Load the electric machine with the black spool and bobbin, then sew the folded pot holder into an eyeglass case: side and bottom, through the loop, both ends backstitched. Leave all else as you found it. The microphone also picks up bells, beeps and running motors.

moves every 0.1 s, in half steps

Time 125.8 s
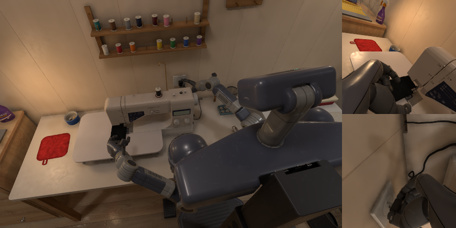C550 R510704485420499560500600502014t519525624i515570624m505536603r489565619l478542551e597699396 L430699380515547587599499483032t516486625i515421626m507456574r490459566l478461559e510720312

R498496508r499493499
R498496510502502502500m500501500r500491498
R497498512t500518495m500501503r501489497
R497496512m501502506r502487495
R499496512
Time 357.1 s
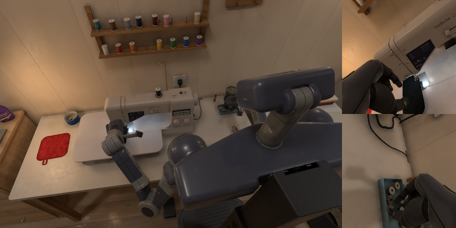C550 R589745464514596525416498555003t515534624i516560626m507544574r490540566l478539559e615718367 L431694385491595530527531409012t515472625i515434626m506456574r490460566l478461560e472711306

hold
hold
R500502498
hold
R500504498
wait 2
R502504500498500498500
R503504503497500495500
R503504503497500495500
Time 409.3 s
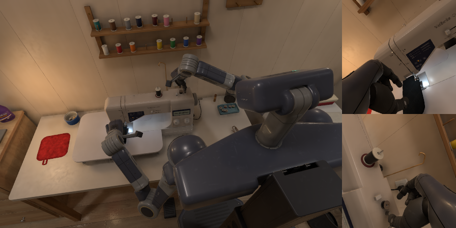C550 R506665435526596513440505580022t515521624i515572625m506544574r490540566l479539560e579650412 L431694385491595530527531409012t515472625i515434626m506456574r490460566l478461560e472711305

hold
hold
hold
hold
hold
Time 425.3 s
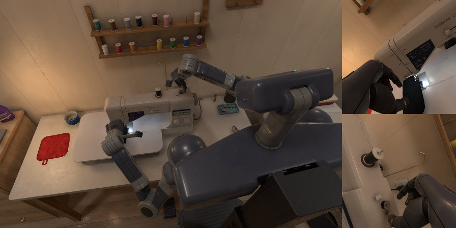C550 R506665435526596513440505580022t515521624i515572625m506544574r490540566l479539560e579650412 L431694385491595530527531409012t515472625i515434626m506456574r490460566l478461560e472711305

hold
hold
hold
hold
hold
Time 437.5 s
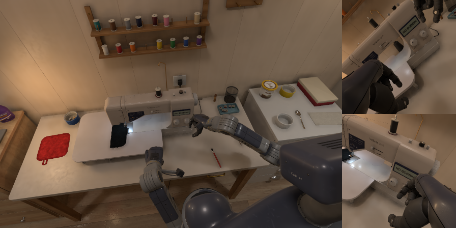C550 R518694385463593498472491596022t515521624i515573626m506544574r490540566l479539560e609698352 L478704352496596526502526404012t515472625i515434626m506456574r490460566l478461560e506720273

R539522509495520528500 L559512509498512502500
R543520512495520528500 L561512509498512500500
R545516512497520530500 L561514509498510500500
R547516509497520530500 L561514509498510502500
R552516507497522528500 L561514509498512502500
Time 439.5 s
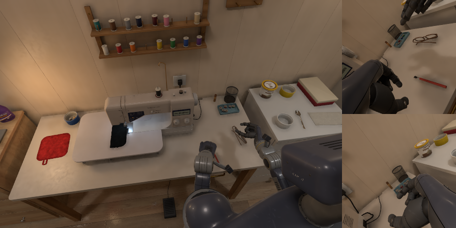C550 R584704395430535562566498575022t515521624i515573626m506544574r490540566l479539560e617716271 L540720365502598518463518409012t515472625i515434626m506456574r490460566l478461560e517721273

R560498485505520507500 L536506505498506500500
R558502482505518507500 L533506508500506500500
R556502482505518505500 L533508508500506500500
R555496480505518505500e484478465 L534508504498506502500
R555494478505518507500e496480467 L532508502498506502500
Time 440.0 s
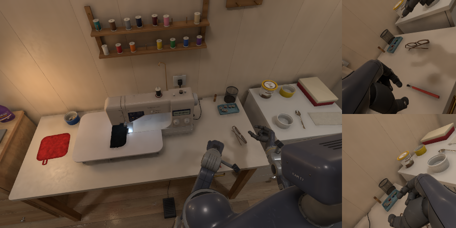C550 R600704391441528575578499562022t515521624i515573626m506544574r490540566l479539560e611710260 L550723367502599517458516411012t515472625i515434626m506456574r490460566l478461560e503720282

R553496477505518507500e502482470 L532508504500506500500
R540498483506514503500e500488478 L524504502
R516498491e498494491
Re498498500
R500500498
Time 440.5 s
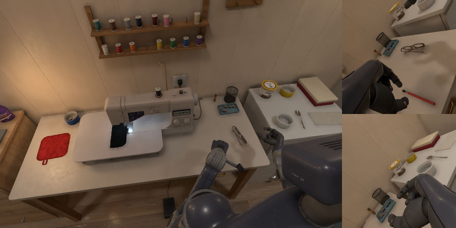C550 R608703388447524581584500555022t515521624i515573626m506544574r490540566l479539560e611707255 L555724368502599516455516412012t515472625i515434626m506456574r490460566l478461560e500719286

hold
hold
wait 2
R498500498
hold
hold
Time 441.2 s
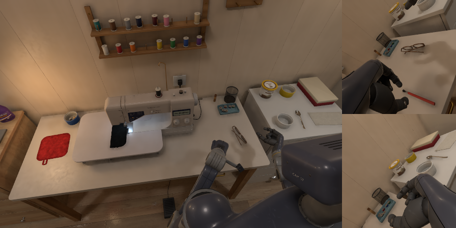C550 R608703388447524581584500555022t515521624i515573626m506544574r490540566l479539560e611707255 L555724368502599516455516412012t515472625i515434626m506456574r490460566l478461560e501719286

R500498498500500502500
Rt506503500i500503500m500500502
Rt531518497i500518499m499500516r500497507l500500501
Rt548539484i504549489m498531546r498509535l499501518
Rt543555467i509558478m497585541r494553553l492527542
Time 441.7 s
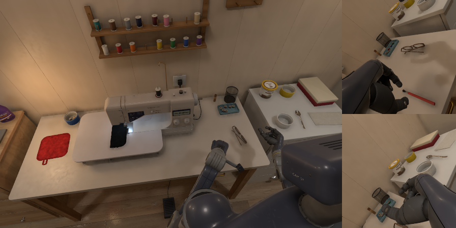C550 R608703388447524581584501555019t548538621i516596624m505547598r490538579l478538565e611707255 L555724368502599516455516412012t515472625i515434626m506456574r490460566l478461560e501719286

Rt514561456i508543477m499603508r493597527l483571532
Rt492546464i507520484m500571483r494592493l483577506
Rt488524481i504507493r500543485l488549486
Rt493507495i501500500m501507493r500510492
Rt498492507i494476518m500480512r501492506l498504496
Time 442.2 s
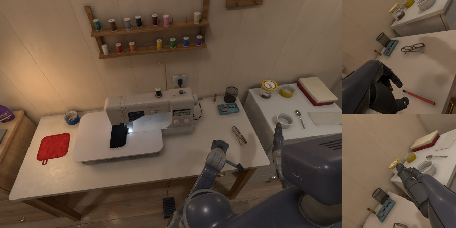C550 R608703388447524581584500555028t560602575i526640601m504649607r483637605l460617591e611707255 L555724368502599516455516412012t515472625i515434626m506456574r490460566l478461560e501719286

Rt493477514i490443528m500426515r502451515l502478512
Rt482464512i494419519m501401480r506412493l512437507
Rt469456500i498438506m502426453r506419455l517425477
Rt472465495m502471456r503457451l512450460
Rt483480494r501491473l507486468
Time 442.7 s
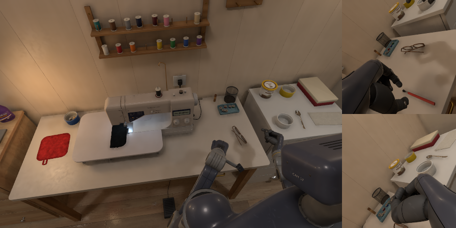C550 R608703388447524581584500555000t530553586i517554626m506544579r489541576l475539575e611707255 L555724368502599516455516412012t515472625i515434626m506456574r490460566l478461560e501719286

Rt492492497r501499493l503499489
Rt497498498i500497499r500500495l501500494
Rt499499499i500497499 Lt505497500i499495500m500500502
Rt499499498i500496499 Lt530484496i499478500m499500516r500501508l500500501
Rt499499498 Lt547465483i503450491m497469546r498488538l499499517
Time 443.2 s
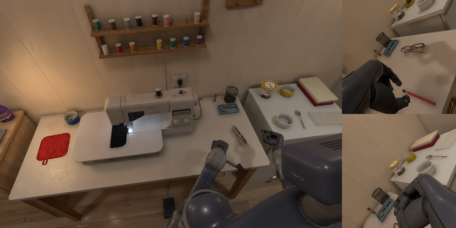C550 R608703388447524581584500555000t522545582i517550625m506543575r490540566l477539560e611707255 L555724368502599516455516412012t526468625i515426626m506457580r490461568l478461560e501719286

Lt543450467i508437477m495416541r494443553l491473542
Lt515444457i509455478m498398508r493400522l483435535
Lt490456465i508478484m501429483r495412491l482422505
Lt488477481i505491492l487449486
Lt494493494i503493493m501492493l498479485
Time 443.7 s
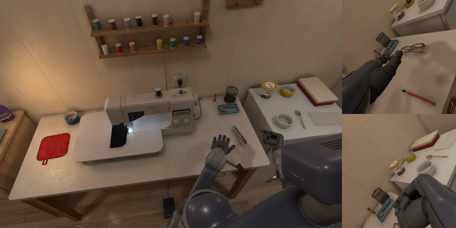C550 R608703388447524581584500555000t521545580i517548625m506543575r490540566l477539560e611707255 L555724368502599516455516412027t559398575i526361602m504353607r483360602l460385592e501719286

Lt496498500m501495495r500496496l500493493
Lm500496496
Re512502500 Lr500498498
Lt499499500m500499499
Re514504501
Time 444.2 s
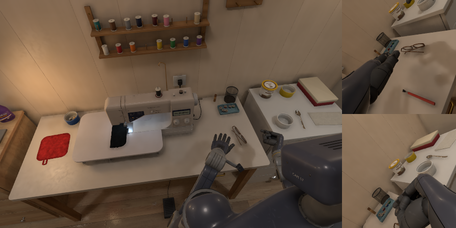C550 R608703388447524581584500555000t521545580i517548625m506543575r490540566l477539560e613707255 L555724368502599516455516412030t556397575i527357597m504347602r483355598l460378586e501719286

hold
Lt500500499
hold
hold
hold
Lt498499500 B500505500
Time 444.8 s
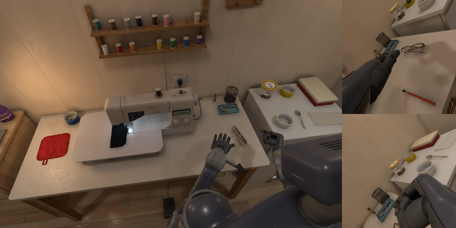C550 R608703388447524581584500555000t521545580i517548625m506543575r490540566l477539560e614708255 L555724368502599516455516412030t556397574i527357597m504347602r483355597l460378586e500719286

Lt498499500 B500512499
Lt500500501 B501521498
R492498497 Lt502501500 B502528498
Lt501500500 B502536497
B501543497
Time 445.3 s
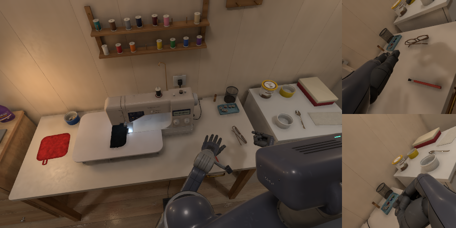C550 R597703386447524582584501554000t521545580i517548625m506543575r490540566l477539560e601708253 L543724366502599516455516412029t556396574i527357597m504347602r483355597l460378586e488719284

R498498498 B502549496
B502554496
B502558495
L498500500 B503562495
B503566495
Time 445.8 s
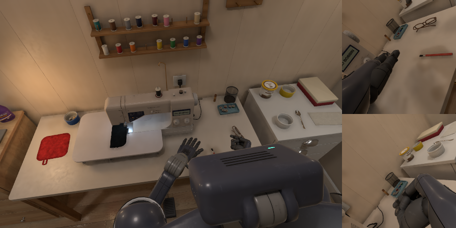C550 R568703381449524583585501553000t521545580i517548625m506543575r490540566l477539560e571708248 L515724362502599516453516413029t556396574i527357597m504347602r483355597l460378586e458719281

B503568495
B503569495
B503569494
B503569494
B503567495
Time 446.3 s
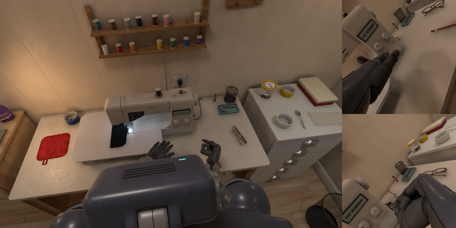C550 R529703375451524584586500551000t521545580i517548625m506543575r490540566l477539560e532708243 L475724357503599516451516414029t556396574i527357597m504347602r483355597l460378586e420719278

B503564495
B502561495
B502556496
B502551496
B502545496
